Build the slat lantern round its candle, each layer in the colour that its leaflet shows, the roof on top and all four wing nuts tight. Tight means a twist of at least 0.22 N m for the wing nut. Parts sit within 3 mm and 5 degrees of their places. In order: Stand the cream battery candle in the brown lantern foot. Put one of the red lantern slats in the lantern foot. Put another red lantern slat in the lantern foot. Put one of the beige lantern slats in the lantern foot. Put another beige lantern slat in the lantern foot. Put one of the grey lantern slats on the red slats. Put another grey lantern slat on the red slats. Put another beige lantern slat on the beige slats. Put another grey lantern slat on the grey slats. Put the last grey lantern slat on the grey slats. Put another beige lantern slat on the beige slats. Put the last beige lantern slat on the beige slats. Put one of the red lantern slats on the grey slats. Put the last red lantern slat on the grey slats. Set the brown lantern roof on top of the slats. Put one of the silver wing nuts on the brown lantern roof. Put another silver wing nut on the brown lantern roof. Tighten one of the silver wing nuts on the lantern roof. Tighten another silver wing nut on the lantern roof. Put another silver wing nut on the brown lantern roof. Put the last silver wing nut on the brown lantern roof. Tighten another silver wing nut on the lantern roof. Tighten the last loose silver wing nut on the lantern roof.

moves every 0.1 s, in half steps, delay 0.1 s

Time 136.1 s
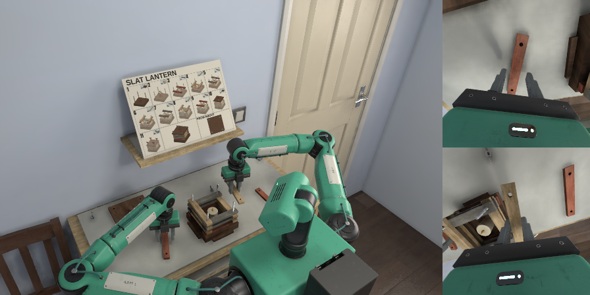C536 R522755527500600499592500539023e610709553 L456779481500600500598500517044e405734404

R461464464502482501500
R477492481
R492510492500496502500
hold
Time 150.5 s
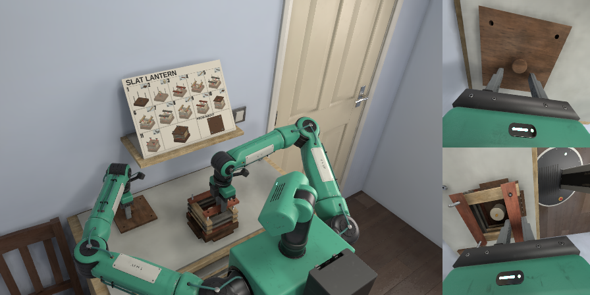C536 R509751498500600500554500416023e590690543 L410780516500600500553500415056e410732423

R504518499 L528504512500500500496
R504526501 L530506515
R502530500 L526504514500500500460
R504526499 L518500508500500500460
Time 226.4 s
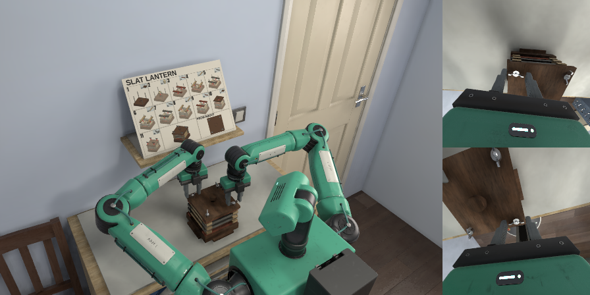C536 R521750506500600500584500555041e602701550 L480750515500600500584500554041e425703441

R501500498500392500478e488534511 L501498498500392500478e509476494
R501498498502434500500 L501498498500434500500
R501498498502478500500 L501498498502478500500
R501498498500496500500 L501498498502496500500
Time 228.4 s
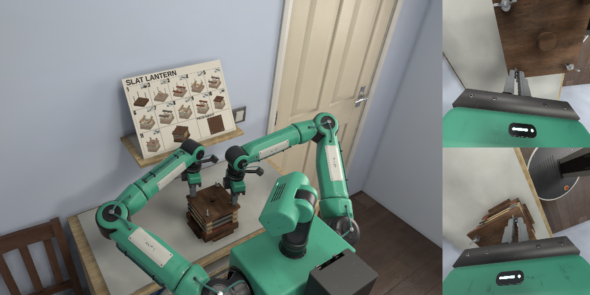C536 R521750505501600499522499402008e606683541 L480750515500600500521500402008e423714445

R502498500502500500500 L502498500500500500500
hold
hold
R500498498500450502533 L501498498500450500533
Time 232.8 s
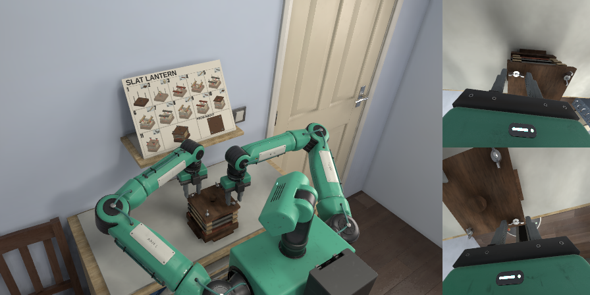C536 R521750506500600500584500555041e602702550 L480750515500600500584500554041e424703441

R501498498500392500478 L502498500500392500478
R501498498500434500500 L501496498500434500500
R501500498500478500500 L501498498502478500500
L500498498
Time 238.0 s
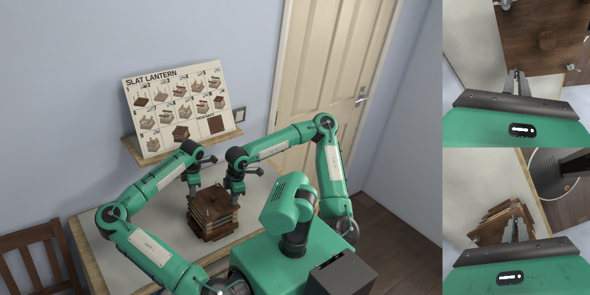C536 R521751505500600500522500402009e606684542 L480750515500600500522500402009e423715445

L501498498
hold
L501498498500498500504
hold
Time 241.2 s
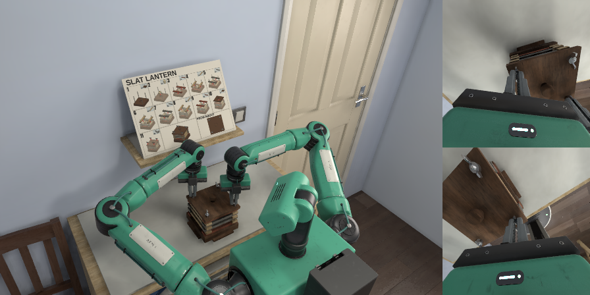C536 R521751505501600500599499512006e602698549 L480751515500600500600500510006e424707442

R500498502502504501518 L503498497500504500518
hold
hold
hold
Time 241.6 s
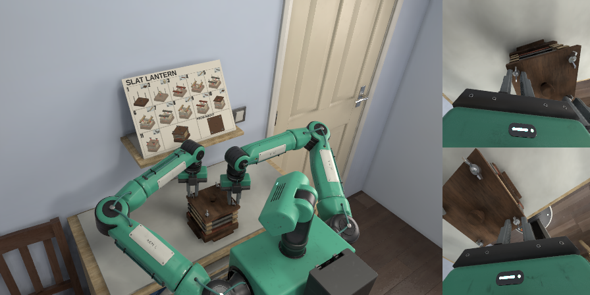C536 R521751506500600500599500511024e603698549 L480751515500600500600500508024e424707442

R501500498500500500500
hold
hold
hold
R501484498 L500484500
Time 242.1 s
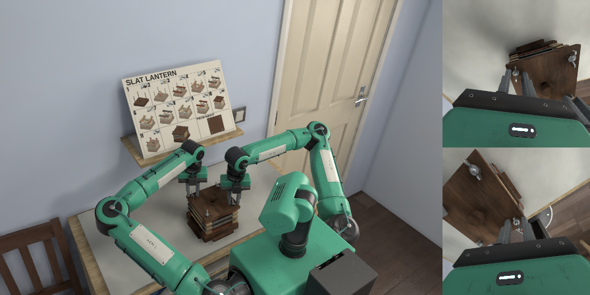C536 R521751506500600500599500511024e603698549 L480751515500600500600500507024e424707442

R504472499 L499470496
R516470506 L491470478500502500500
R533474519500500500515 L478478458500506500515
R558480536 L461484429500510500500
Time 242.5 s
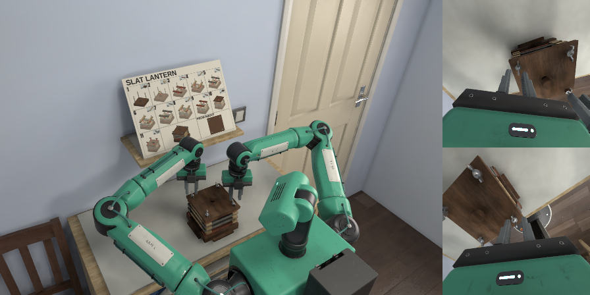C536 R523746507500600500599500511024e605697548 L478746512500600500600500506024e423705440

R580486549500500500530e596518504 L449486405500514500535e454508410
R592492556e609524499 L446490394500516500500e453512396
R598496559e612534494 L443494388500516500535e457520389
R599496561e612538488 L440496385498516500500e462526384
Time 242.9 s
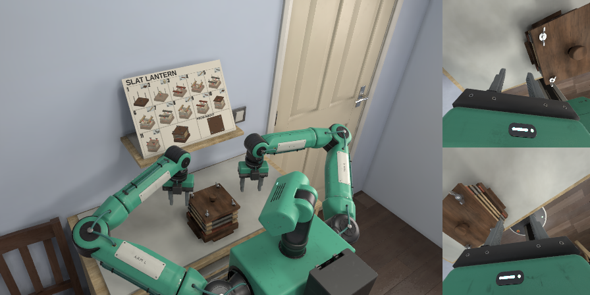C536 R538743517500600500599500511059e625700549 L469743495500600501600500497047e414707422

R596494559e605538481 L441498389498516500500e470530384
R591494554e593536478 L444498396498516500500e480530390
R581494546e578532475 L451496405498514500500
R559494533 L465496430498510500500
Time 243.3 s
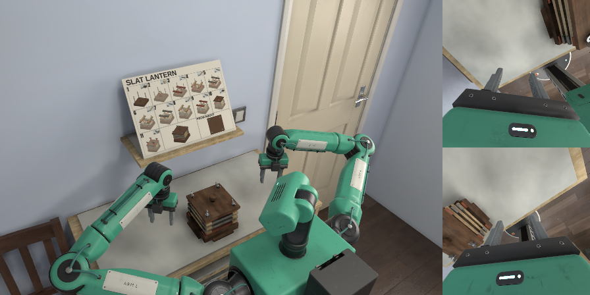C536 R562743531499600500599501511059e649709544 L454743468500600501599500483060e407713395

R536496520 L478496458498506500500
R515498511 L490498482
hold
L500498498
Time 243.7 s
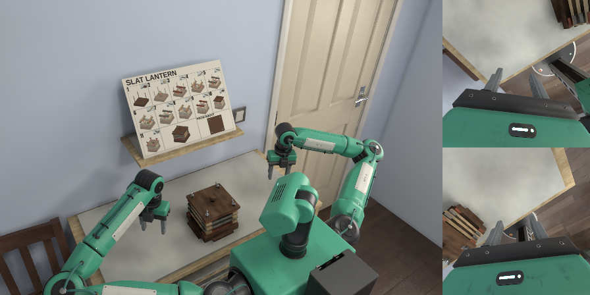C536 R568742535500600500599500511059e658712541 L450743461500600500598500479060e406716384

hold
L501498498
hold
hold
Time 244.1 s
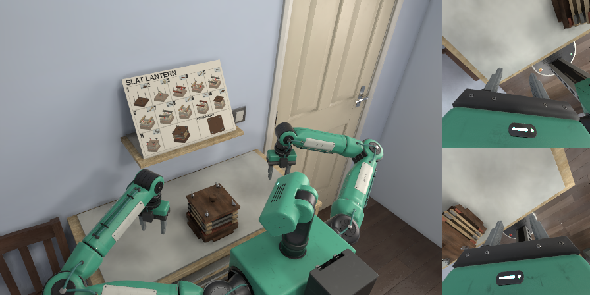C536 R568742535500600500599500511059e657712541 L450743460500600500598500480060e406716384

hold
hold
hold
hold
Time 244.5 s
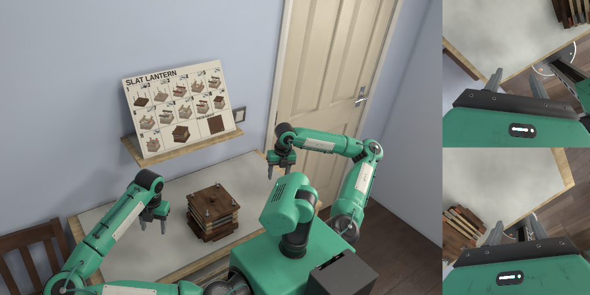C536 R568742535500600500599500511059e657712541 L450743461500600500598500480060e406716384

done
